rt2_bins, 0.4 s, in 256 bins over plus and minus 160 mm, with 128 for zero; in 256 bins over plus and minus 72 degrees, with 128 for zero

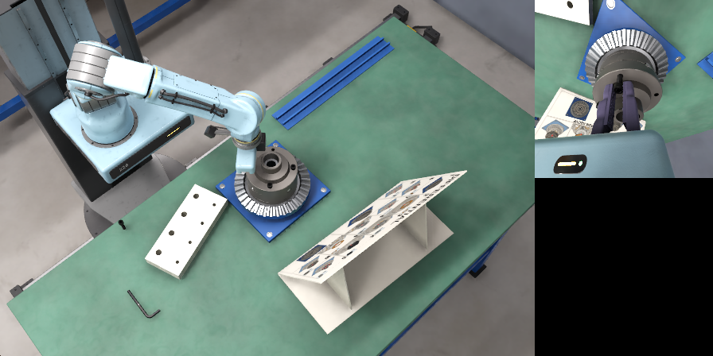R 519 164 153, 0 0 -100, -71 71 0, 12. Base. Camera 1176 -290 1453, -39 30 -87, 66 75 -4

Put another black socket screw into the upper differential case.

0 128 127 122 128 128 128 231 128 128 128
